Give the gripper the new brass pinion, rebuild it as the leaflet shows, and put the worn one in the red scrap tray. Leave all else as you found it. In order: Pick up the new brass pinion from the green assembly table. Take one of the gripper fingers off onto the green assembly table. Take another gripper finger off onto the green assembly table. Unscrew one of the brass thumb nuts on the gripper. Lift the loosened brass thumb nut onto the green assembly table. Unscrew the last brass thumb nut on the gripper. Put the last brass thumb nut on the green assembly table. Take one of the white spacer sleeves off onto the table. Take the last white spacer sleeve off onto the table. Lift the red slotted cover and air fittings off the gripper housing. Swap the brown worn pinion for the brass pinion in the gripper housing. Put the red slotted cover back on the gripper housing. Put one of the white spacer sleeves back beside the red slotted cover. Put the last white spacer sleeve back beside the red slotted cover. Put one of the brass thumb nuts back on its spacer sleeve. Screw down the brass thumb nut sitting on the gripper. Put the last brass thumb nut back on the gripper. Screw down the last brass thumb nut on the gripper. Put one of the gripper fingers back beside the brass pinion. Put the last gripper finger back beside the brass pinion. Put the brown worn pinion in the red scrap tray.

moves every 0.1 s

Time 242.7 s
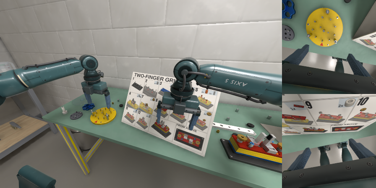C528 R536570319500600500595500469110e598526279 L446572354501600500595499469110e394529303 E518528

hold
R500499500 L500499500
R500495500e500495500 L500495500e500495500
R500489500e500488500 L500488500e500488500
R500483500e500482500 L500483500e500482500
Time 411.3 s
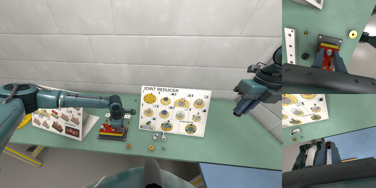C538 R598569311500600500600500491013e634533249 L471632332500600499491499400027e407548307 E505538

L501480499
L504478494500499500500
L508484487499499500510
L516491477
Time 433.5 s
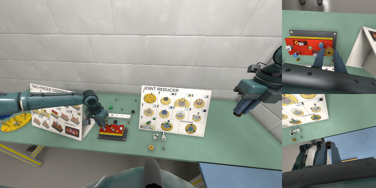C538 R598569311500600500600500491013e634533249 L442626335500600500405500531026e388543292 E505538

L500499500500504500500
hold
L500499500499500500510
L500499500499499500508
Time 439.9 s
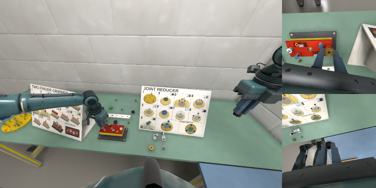C538 R598570311500600500600500491013e635534249 L442627335500600500406500534026e388545291 E505538

L500500499499500500508
hold
hold
L500500501500491500500
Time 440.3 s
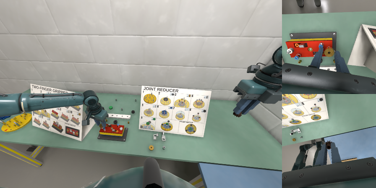C538 R598570311500600500600500491013e635534249 L442627335500600499406500534034e388545292 E505538

L500500501501469500500e500499500
L500500500501449500500
L500500500500440500500
L500500500500438500500e500501500
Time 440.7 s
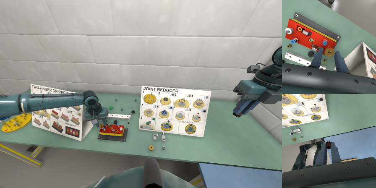C538 R598570311500600500600500491013e635534249 L442627335500600499404500473034e388546291 E505538

L500500500500439500500
L500499500500439500500
L500500500500439501500e500501500
L500500500500439501500
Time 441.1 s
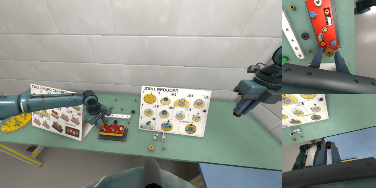C538 R598570311500600500600500491013e635534249 L442627335500600499460499408034e388546291 E505538

L501500500500439501500
L500500500500438500500e499501499
L500500500501439500500
L500500500500439501500
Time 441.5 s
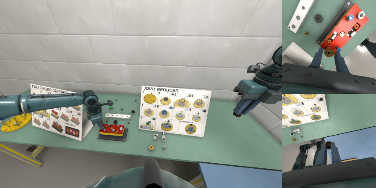C538 R598569311500600500600500491013e635534249 L442626335500600500546499411034e388546291 E505538

L500500500500439500500
L500500500500438500500e500500500
L500500500500439500500
L501500500500439500500
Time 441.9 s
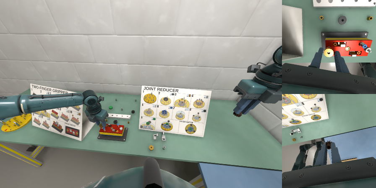C538 R598569311500600500600500491013e635533249 L442626335500600499598500479034e388547291 E505538

L500500500500438501500
L500500499500439501500e500500500
L500500500500438500500
L500500500501439500500
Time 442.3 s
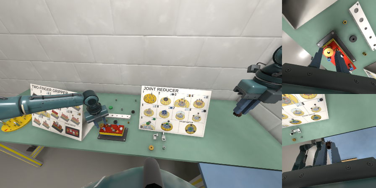C538 R598569311500600500600500491013e634533249 L442626335500600499578501562034e387548290 E505538

L500500500500438500500
L500500500500438500500e500500500
L500500500500439501500
L500500500500449501466
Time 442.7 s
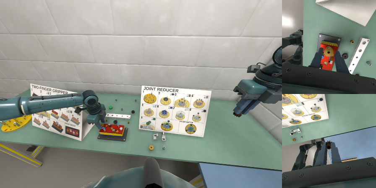C538 R598569311500600500600500491013e635534249 L442626335500600499501501600034e387549290 E505538

L500500500500471500500
L500500500
hold
L500500500500509500500
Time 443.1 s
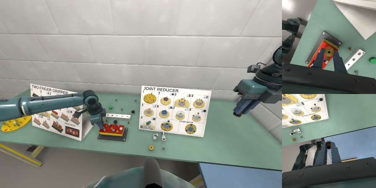C538 R598569311500600500600500491013e635533249 L442626335500600499475501597026e387550290 E505538

L500500500500532500500
L500500500500551500500
L500500501500559499500e500495501
L500500501500560499500
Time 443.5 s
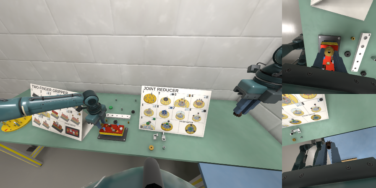C538 R598569311500600500600500491013e635533249 L442626335500600499536501593026e387549290 E505538

L500500501500560499500
L500500501500561499500
L500500502500560499500e501497501
L500500502501560499500
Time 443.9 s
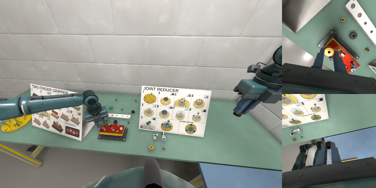C538 R598569311500600500600500491013e635534249 L442627335500600498595501532026e387549290 E505538

L501500502501560499500
L501500502500561499500e500497501
L501500502500561499500
L501500502500560499500
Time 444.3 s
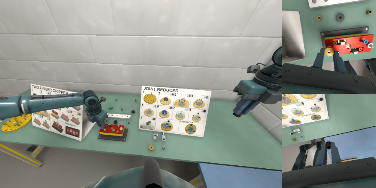C538 R598570311500600500600500491013e635534249 L441627335499600499591500458026e388547291 E505538

L502500502500560498500e501497501
L502500502500561498500
L502500502500561499500
L502500501499561499500
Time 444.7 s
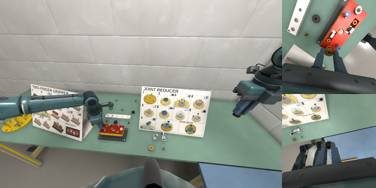C538 R598570311500600500600500491013e635534249 L441627335499600500516500401026e388547291 E505538

L502500501499560499500e501496502
L502500501499555499500
L502500500499543499500
L502500500500533499500
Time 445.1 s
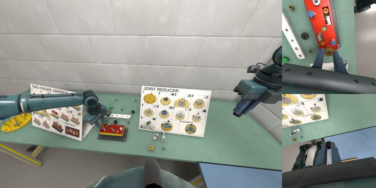C538 R598569311500600500600500491013e635534249 L441627335500600499443499418026e388546291 E505538

L502500500500529499500
L502500500500528499500
L502500500500527499500
L502500500500525499500e502497502
